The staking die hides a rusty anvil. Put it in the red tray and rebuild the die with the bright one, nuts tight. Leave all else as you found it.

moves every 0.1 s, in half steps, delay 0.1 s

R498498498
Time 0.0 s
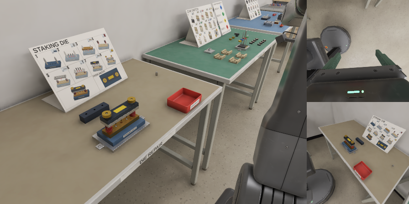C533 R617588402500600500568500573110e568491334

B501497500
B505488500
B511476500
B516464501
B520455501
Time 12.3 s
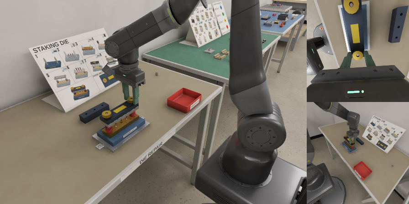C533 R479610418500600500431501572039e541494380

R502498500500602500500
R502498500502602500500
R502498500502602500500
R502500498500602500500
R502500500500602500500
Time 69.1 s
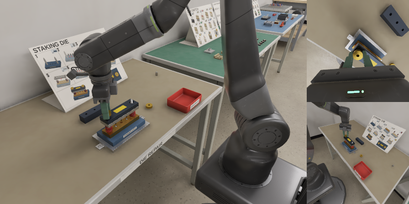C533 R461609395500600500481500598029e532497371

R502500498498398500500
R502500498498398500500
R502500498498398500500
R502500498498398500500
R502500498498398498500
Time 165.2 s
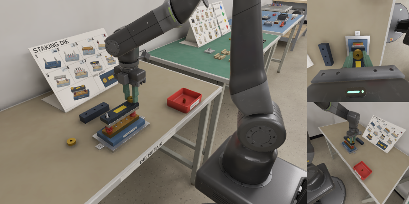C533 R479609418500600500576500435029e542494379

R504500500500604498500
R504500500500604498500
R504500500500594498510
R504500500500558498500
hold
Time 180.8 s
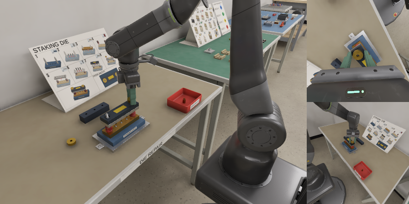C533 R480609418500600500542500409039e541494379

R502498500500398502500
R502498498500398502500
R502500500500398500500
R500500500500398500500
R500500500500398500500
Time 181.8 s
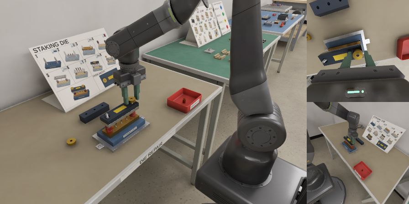C533 R480609418500600500568500573039e542494379

R502498500500398500500
R502498500500398500500
R502498500500398500500
R502500500500398500500
R502500498500398500500
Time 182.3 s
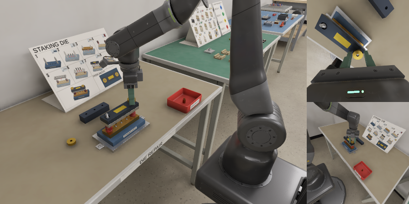C533 R480609418500600500477500597039e542494379

R502500498500398500500
R502498500500398500500
R502498500500398500500
R502498500500398500500
R500498500500398500500
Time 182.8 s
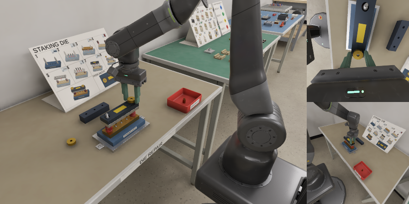C533 R480609418500600500406500535039e541494379

R500500500500398500500
R502500498500398502500
R502498498498406502500
R502498500500442500500
hold
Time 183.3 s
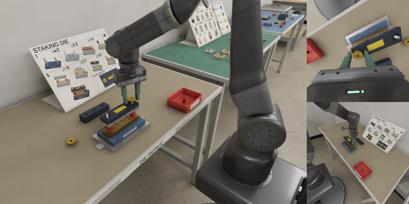C533 R480609418500600500418500443039e542494379

R502500500500498500500
R502498500500500500461
hold
hold
hold
hold
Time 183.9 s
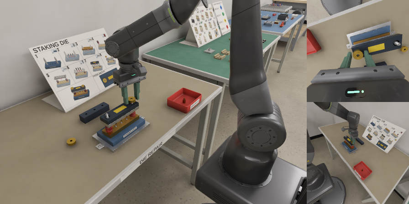C533 R480609418500600500423500436037e541494379

hold
hold
hold
R504500498500546500500
R504500498500592500500
R504500498500606500500
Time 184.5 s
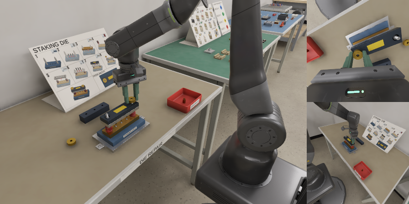C533 R479609418500600500410500457029e541494379

R502500498500608500500
R502500500500608500500
R502500500500608500500
R502500500500608500500
R502500500500606500500
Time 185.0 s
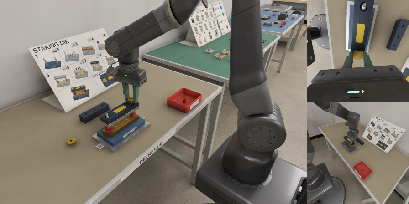C533 R480609418500600500417500555029e541494379

R502500500500606500500
R502500500500608500500
R502500500500608498500
R502500500500608498500
R502500500500608500500
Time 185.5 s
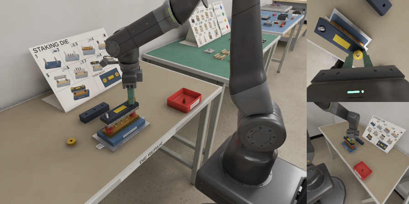C533 R480609418500600500504500600029e541494379

R502500500500604500500
R502500500500584498500
R502500500500562498500
R502500500500534500500
R502500500500514500500
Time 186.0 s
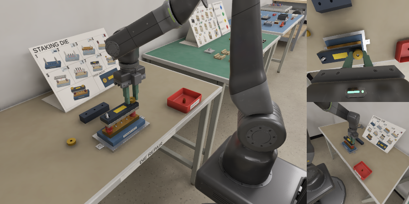C533 R480609418500600500572500570030e541494379

hold
hold
R502500500500506500521
hold
hold
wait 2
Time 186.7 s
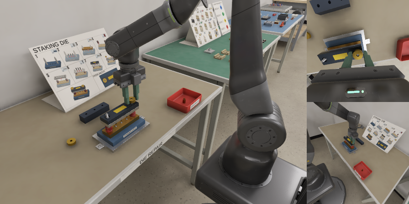C533 R480609418500600499573500568044e541494379

hold
R502498500
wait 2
R502486500
R498470498500496500500
R483456488500484500500
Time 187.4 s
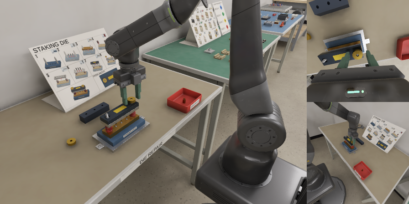C533 R480608418500600499574500567050e542494379

R462454478500472500500
R443476469500466500500
R427502459500466500500
R422518457500464500500
R424522457500464502500
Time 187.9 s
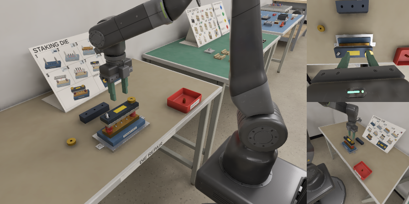C533 R467601411501600500556500583050e538495377

R424522457500466502500
R424520457500464500500
R424520457500464500500
R426522457500466502500
R427526459498464502500
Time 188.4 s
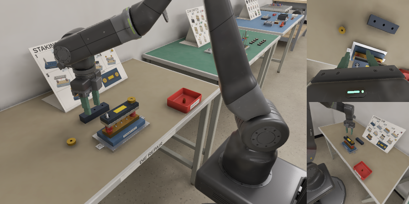C533 R445607399501600500524499597050e521503374

R429530461498464502500
R441546468500464502500
R458562476500464502500
R479562486500466502500
R494552495500468502500
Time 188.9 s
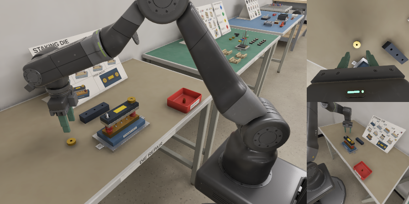C533 R427619390501600500489500599050e505514370

R500536498500480502500
R502522500
R504508500500500500500
hold
R502498500
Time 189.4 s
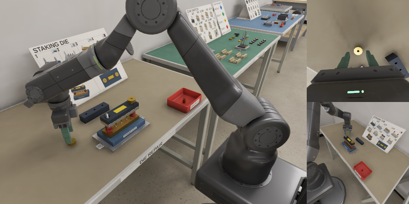C533 R426629389500600500474500597050e501518370

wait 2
R502508500
R502520500
R502528500
R502530500
R502524500
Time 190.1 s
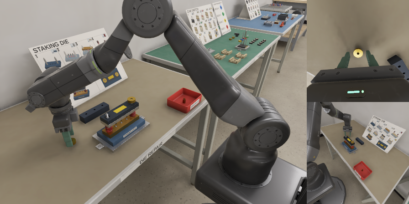C533 R426634389500600500474500597050e499520370

R504514500
R504504500
hold
hold
R502498500500500500460
R502498500500500500460
R502498500500500500460
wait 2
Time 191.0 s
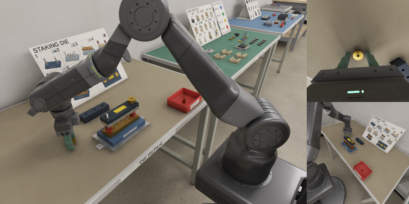C533 R426637389501600500474500597050e497522370

R502498500500500502469
hold
R502498500500500500500
hold
hold
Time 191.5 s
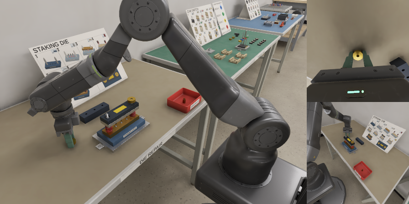C533 R426637389500600500474500597029e497522370

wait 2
R502486500500496500500
R502470500500492500500
R504448500500480500500
R508432501500470500500
R516426503500466500500
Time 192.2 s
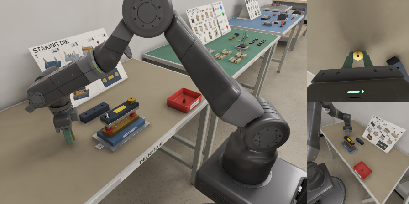C533 R426631389500600500466500594029e500519370

R528428505500466500500
R540436506500466500500
R551442509500466500500
R559450509500464500500
R563456510500464500500
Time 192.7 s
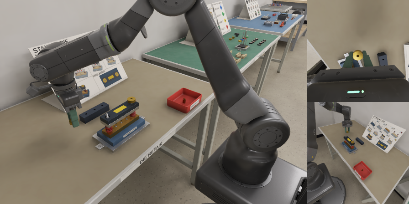C533 R434613391500600500438500578029e513508370

R565458510500466498500
R567458510500466498500
R567462510500466500500
R567472510500466500500
R555494509500466500500
